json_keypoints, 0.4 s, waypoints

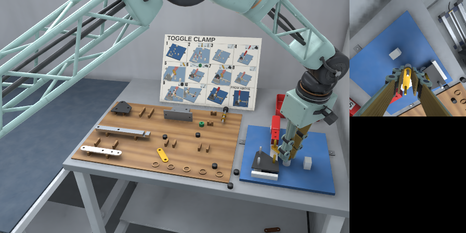R 196 -942 56, 16 5 -99, -23 97 1, 21. Base. Camera -472 -406 744, 81 -20 -55, -28 -96 -6
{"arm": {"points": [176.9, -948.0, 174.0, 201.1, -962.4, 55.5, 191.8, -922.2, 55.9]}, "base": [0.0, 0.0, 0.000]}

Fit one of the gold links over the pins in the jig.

{"arm": {"points": [177.5, -947.3, 173.1, 202.9, -966.6, 54.6, 191.3, -916.4, 55.2]}, "base": [0.3, 0.5, 0.000]}
